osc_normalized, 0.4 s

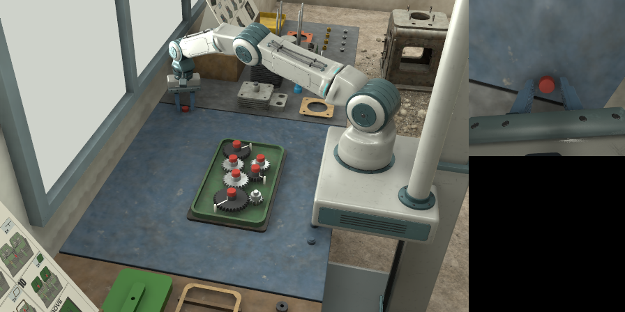R 684 -320 6, 0 0 -100, 92 39 0, 39. Base. Camera 121 1267 1039, 19 -78 -60, -97 -24 1

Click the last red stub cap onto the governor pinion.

[-0.005, 0.002, 0.023, 0.000, 0.000, 0.000, 0.99, 0.000, 0.000, 0.000]
